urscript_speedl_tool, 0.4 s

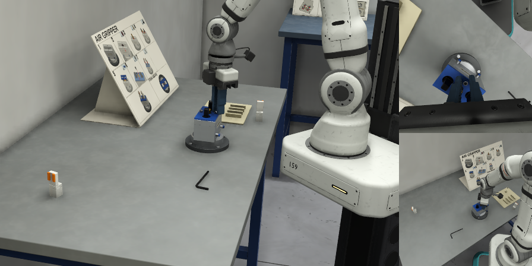R 74 571 1598, 0 100 0, 50 0 -87, 14. Base. Camera 681, 1 37 93, 100 -4 0

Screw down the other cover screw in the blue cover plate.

speedl(in_tool([0.001, -0.003, 0.001, 0.01, 0.00, -0.58]), a=5)
rq_move(222)
set_base([0.000, 0.000, 0.000])
